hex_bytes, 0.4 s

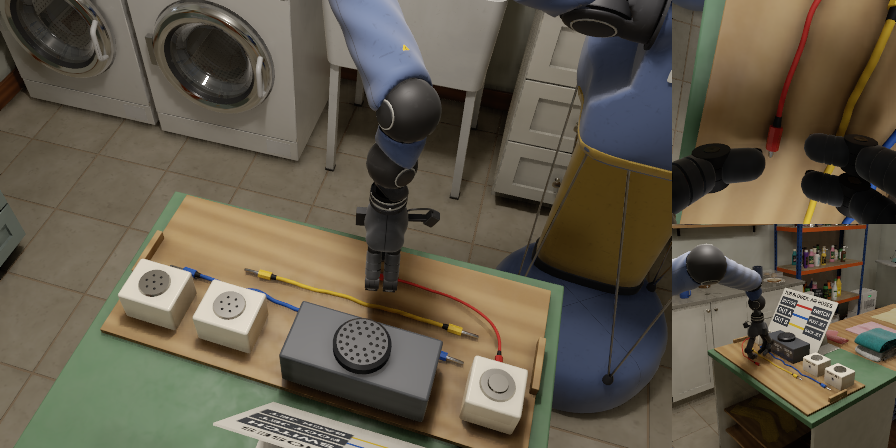R 87 950 682, 0 100 -1, -9 -1 -100, 27, tips 0 -25 159, 15 24 160, -15 24 160. Base. Camera 1858, 0 77 64, 100 -1 0

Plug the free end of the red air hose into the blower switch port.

8067F681980C80280ED2C800800800800800800800800800800800800
